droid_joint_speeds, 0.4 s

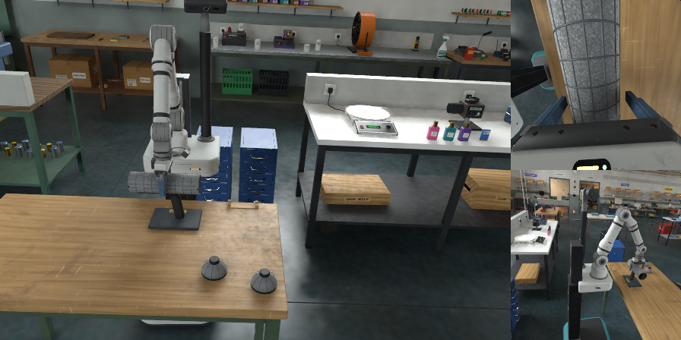R joints -3 16 131 1 33 -84, 441 22 166, 0 1 -100, 100 -5 0, 110. Torso joints 613. Base. Camera 1782 263 948, -88 7 -47, 5 100 5

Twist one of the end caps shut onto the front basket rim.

[-0.01, -0.26, -0.18, 0.00, 0.44, 0.02, 0.00, 0.000, 0.000, 0.000, 0.000]
